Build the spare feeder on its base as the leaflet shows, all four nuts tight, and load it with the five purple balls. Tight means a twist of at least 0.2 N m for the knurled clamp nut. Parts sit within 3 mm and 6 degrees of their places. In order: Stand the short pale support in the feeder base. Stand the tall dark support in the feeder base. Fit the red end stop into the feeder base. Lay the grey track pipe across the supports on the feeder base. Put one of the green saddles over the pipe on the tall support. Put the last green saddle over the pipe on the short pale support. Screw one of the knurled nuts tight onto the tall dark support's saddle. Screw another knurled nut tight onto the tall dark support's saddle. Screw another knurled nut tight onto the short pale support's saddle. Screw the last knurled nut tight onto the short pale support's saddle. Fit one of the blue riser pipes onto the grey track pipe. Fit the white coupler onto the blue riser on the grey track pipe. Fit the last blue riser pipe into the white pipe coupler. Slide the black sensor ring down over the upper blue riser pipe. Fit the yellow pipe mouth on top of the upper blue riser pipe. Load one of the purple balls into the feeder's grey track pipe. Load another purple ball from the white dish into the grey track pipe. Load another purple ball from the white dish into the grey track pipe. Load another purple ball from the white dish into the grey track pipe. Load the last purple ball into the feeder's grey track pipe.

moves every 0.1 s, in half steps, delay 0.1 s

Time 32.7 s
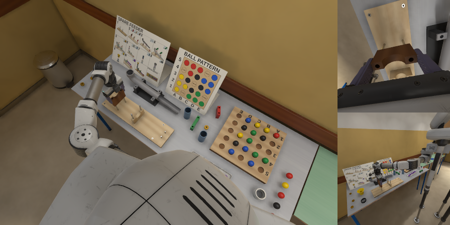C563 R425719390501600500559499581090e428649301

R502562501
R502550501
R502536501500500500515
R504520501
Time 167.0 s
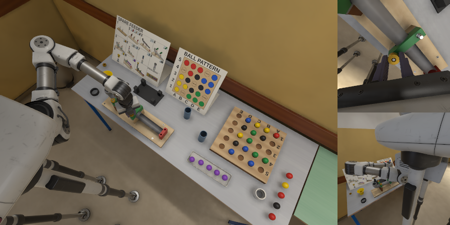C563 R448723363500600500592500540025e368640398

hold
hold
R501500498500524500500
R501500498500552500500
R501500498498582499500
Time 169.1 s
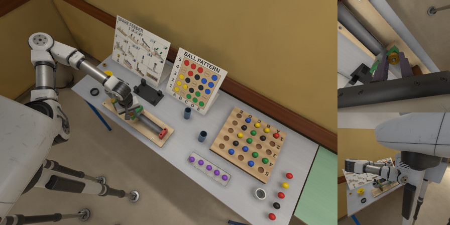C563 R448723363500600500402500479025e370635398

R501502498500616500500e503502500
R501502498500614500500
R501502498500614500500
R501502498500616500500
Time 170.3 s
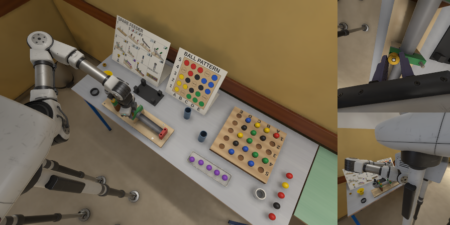C563 R448723363501600500513500599033e370634398

hold
hold
hold
R502498501500476500500
R500498500500450500500
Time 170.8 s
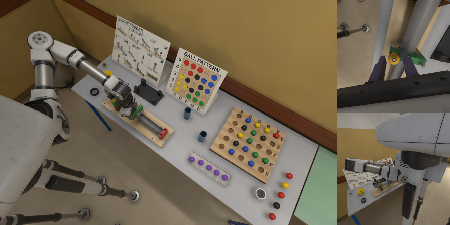C563 R448723363500600500514500599037e370634398

R500500500500422500500
R500500500500402500500
R500500500500394500500
R500500500500392500500
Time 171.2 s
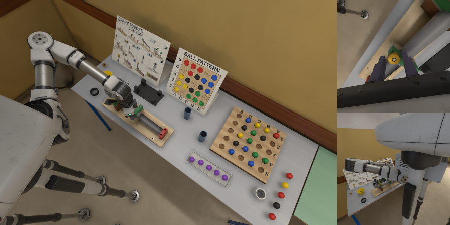C563 R448723363500600500455500589037e370634398

R500500500500392500500
R500500500500392500500
R500500500500392500500
R500500500500392500500
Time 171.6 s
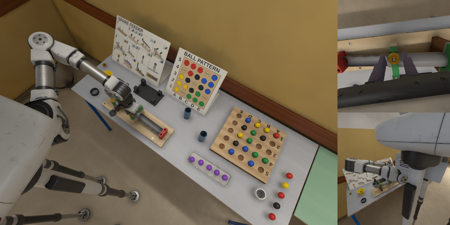C563 R448723363500600500405500531037e370635398

R500500500500392500500
R500500500500392500500
R500500500500392500500
R500500500498392499500
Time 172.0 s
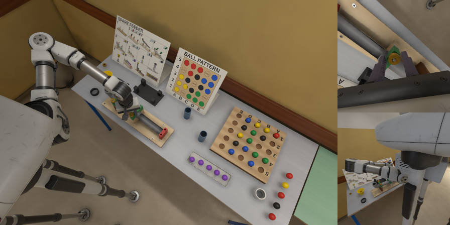C563 R448723363500600500411500455037e370636398

R500500500498392499500
R500500500500392500500
R500500500500392500500
R500500500500392500500
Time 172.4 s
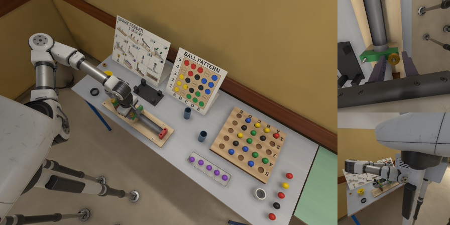C563 R448723363500600500468500405037e369637398

R500500500500392500500
R500500500500392500500
R500500500500392500500
R500500500500392500500
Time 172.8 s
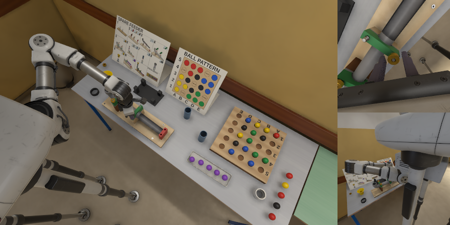C563 R448723363500600500544500410037e369638398

R500500500500392500500
R500500500500392500500
R500500500500392500500
R500500500500392500500
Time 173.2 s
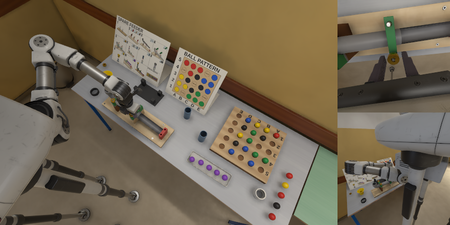C563 R448723363500600500595500468037e368639398

R500500500500392500500
R501500498500396500500
R501500498500412500500
R500500500500434500464
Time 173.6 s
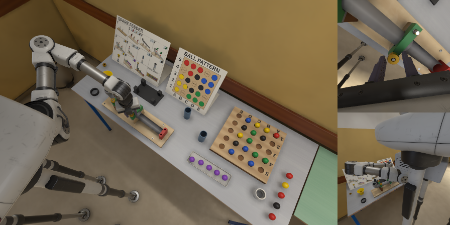C563 R448723363500600500591500542037e368640398

R500500500500462500500
R500500500500484500500
hold
R500500500500498500500
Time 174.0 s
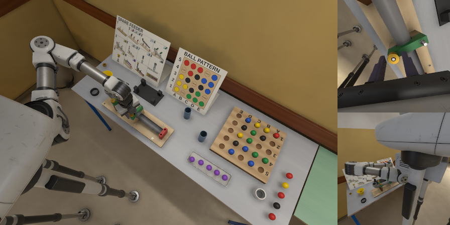C563 R448723363500600500578500563033e368640398

hold
hold
hold
hold
R502500501500526500500
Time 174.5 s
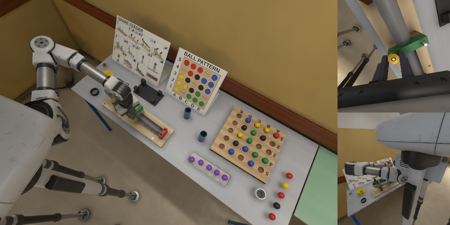C563 R448723363500600500578500563025e368640398

R502500501500554500500
R502500501500582500500
R502500501500602500500
R502500501500614500500
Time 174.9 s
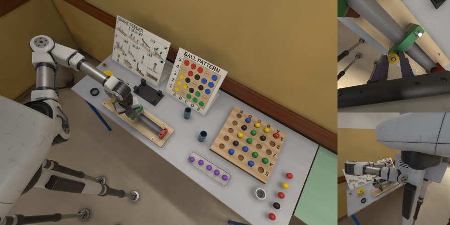C563 R448723363500600500599500514025e368639398

R502500501500616500500
R502500501500616500500
R503500503500616500500e503498500
R503500503500616500500
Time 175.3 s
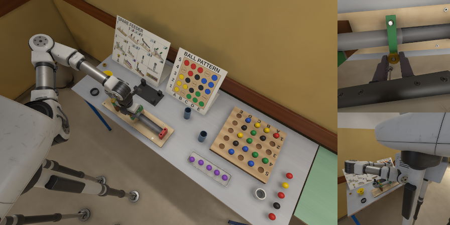C563 R448723363500600500577500437025e369638398

R504500501501616498500
R504500501501616498500
R504500501501616498500
R506500500501616498500
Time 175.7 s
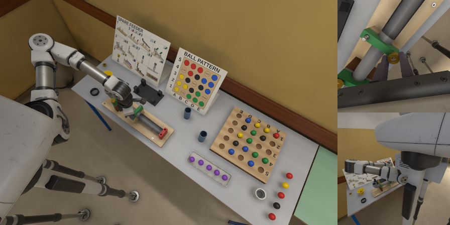C563 R447723363500600500505500400025e369636398

R506500500500616500500e503504503
R504500498498616499500
R504500498498616499500
R504500498498616499500
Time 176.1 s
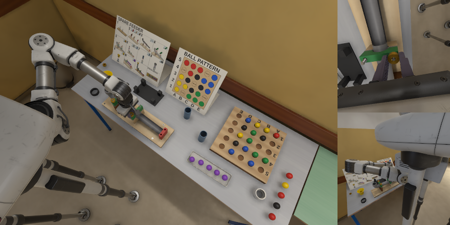C563 R448723363499600501430500429025e370636398

R504500498498616499500
R503500497498616499500
R503500497498616499500
R503500497498616499500
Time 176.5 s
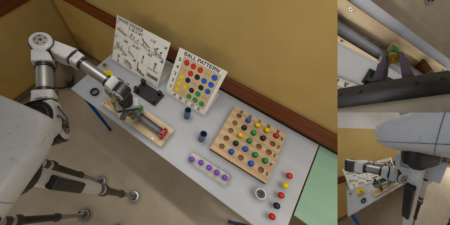C563 R448723364500600501400500503025e370635398

R503500497499616502500
R501500496499616502500e504502501
R501500496500616500500
R500500497500616500500
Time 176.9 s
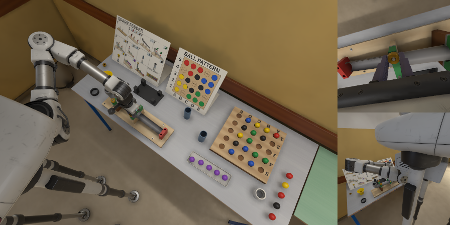C563 R448723363500600501435500576025e370635398

R500500497500614500500
R500500497499596502500
R500500497499574502500
R500500497500550500500
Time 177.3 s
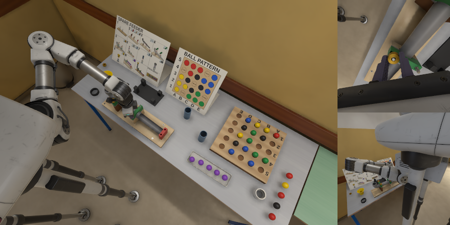C563 R448723363500600500499500600025e371634398

R498500499500532500511
R500500500500518500500
R500500500500510500500
hold
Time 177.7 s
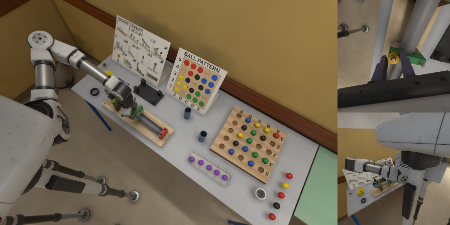C563 R448723363500600500516500599036e371633398

hold
hold
hold
R500500500500476500500
R500500500500448500500
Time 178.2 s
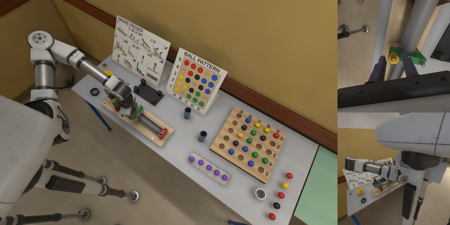C563 R448723363500600500510500600036e371633398

R500500500500422500500
R500500500500404500500
R500500500500394500500
R500500500500392500500
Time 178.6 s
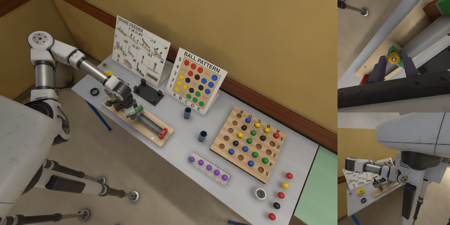C563 R448723363500600500448500585036e371634398

R500500500500392500500
R500500500498392499500e494512500
R500500500498390499500
R500500500500390500500
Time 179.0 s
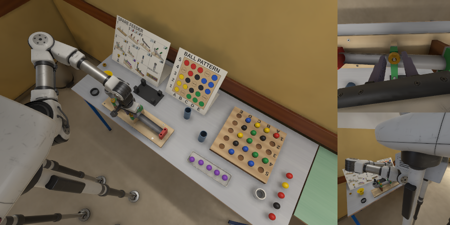C563 R448723363500600500403500523036e370635398

R500500500500392500500
R500500500500392500500
R500500500500392500500
R500500500500392500500
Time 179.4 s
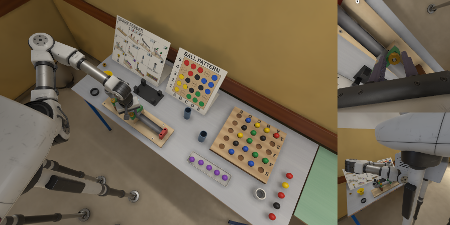C563 R448723363500600500410500456036e370636398

R500500500500392500500
R498500499500392500500
R500500500500392500500
R500500500500392500500
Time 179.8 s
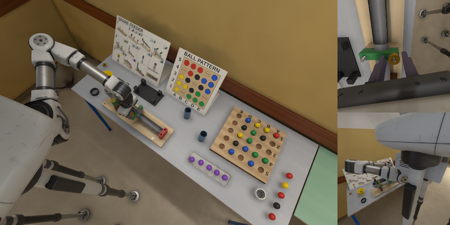C563 R448723363500600500477500403036e369637398

R500500500500392500500
R500500500500392500500
R500500500500392500500
R500500500500392500500
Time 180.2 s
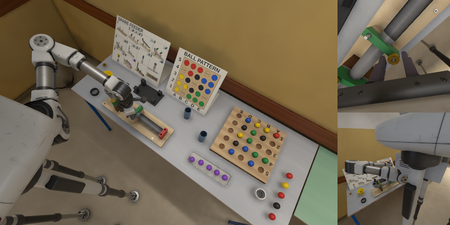C563 R448723363500600500552500415036e369638398

R500500500500392500500
R500500500500392500500
R500500500500390500500
R500500500500390500500
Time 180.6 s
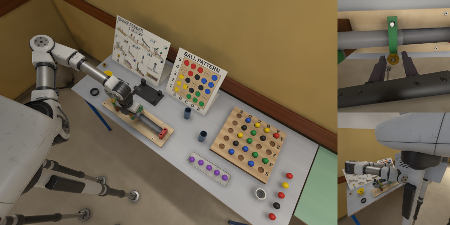C563 R448723363500600500597500477036e369639398

R500500500500392500500
R501500498500396500500
R501500498500412500500
R500500500500434500464
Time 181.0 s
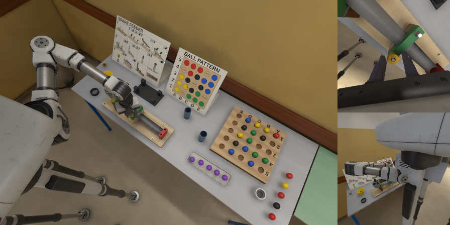C563 R448723363500600500588500548036e368640398

R500500500500460500500
R500500500500482500500
hold
hold
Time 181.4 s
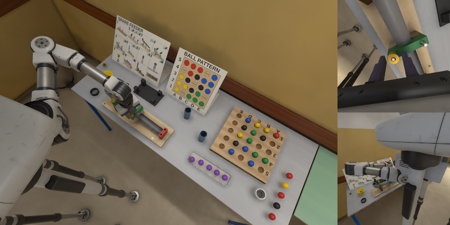C563 R448723363500600500577500563025e368641399

hold
hold
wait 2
R502500501500526500500
R502500501500554500500
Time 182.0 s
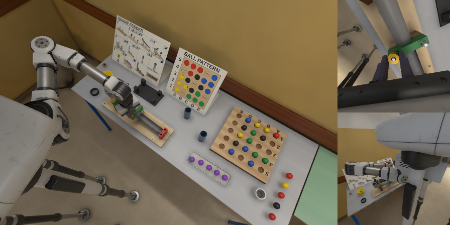C563 R448723363500600500578500562025e368641398

R502500501500582500500
R502500501500602500500
R502500501500614500500
R502500501500616500500
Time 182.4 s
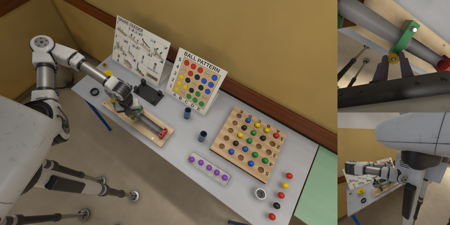C563 R448723363500600500600500494025e369639398

R502500501500616500500
R503500503501616498500
R504500501501616498500e500500500
R504500501500616500500
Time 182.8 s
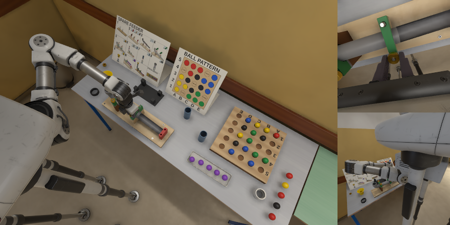C563 R448723363500600500571500429025e369638398

R504500501500616500500
R504500501498616499500
R506500500500616497500
R504500498500616497500
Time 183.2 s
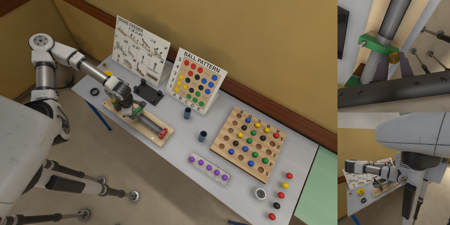C563 R448723363499600500485500401025e369636398

R504500498498618499500
R504500498498618499500
R504500498498616499500
R504500498498616499500e503502500
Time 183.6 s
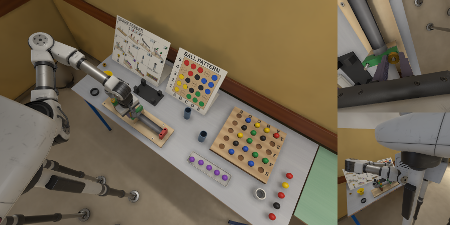C563 R448723363500600500417500445025e370635398

R503500497498616499500
R503500497498616499500
R503500497500616500500
R503500497500616500500
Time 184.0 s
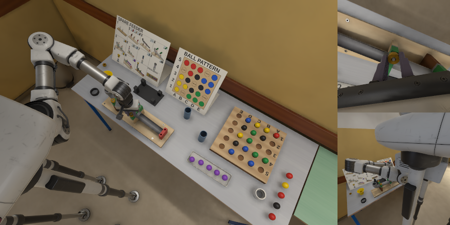C563 R448723363500600501403500524025e370634398

R503500497500616500500e502502501
R503500497499616502500
R500500497499616502500
R500500497500612500500
